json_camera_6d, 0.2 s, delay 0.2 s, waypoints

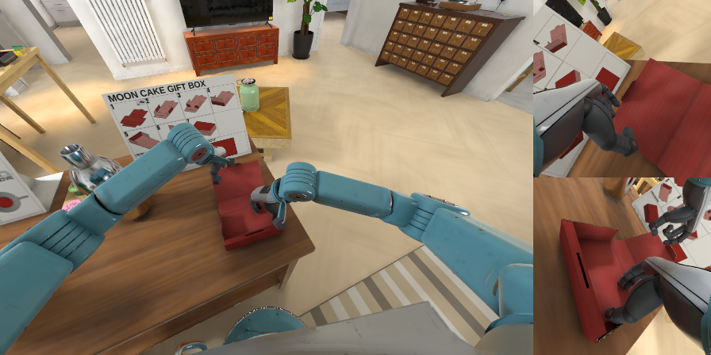R -2 113 560, 10 69 72, -79 -38 47, 50, tips 15 14 124, 21 78 126, 4 80 126. L -151 -10 600, 0 71 71, -3 71 -71, 30, tips 16 -16 107, 16 -79 108, 6 -44 75. Base. Camera 1285, 0 -64 -77
{"right": {"position": [-0.002, 0.113, 0.560], "rotation": [-0.600, 0.619, -0.507, -0.794, -0.382, 0.473], "gripper": 0.050, "thumb": [0.015, 0.014, 0.124], "index": [0.021, 0.078, 0.126], "middle": [0.004, 0.080, 0.126]}, "left": {"position": [-0.151, -0.010, 0.600], "rotation": [1.000, 0.024, -0.017, -0.029, 0.706, -0.707], "gripper": 0.030, "thumb": [0.016, -0.016, 0.107], "index": [0.016, -0.079, 0.108], "middle": [0.006, -0.044, 0.075]}, "base": [0.000, 0.000, 0.000]}

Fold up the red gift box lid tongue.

{"right": {"position": [-0.001, 0.117, 0.563], "rotation": [-0.597, 0.619, -0.510, -0.794, -0.365, 0.486], "gripper": 0.054, "thumb": [0.015, 0.014, 0.125], "index": [0.021, 0.085, 0.126], "middle": [0.004, 0.081, 0.125]}, "left": {"position": [-0.134, -0.003, 0.523], "rotation": [0.999, 0.029, -0.024, -0.037, 0.700, -0.713], "gripper": 0.029, "thumb": [0.016, -0.017, 0.107], "index": [0.017, -0.074, 0.107], "middle": [0.006, -0.044, 0.074]}, "base": [0.000, 0.000, 0.000]}
